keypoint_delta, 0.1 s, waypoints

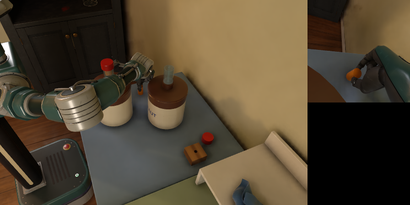R -51 687 759, -6 100 -2, 14 3 99, 9, tips 15 31 124, 15 64 125, 7 45 63, -10 42 56, -22 41 51. Camera 1491, 1 72 69, 100 -1 0

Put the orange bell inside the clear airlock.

R500488499502501510500501492t501515495i502485495m500500500r500500500l500500500
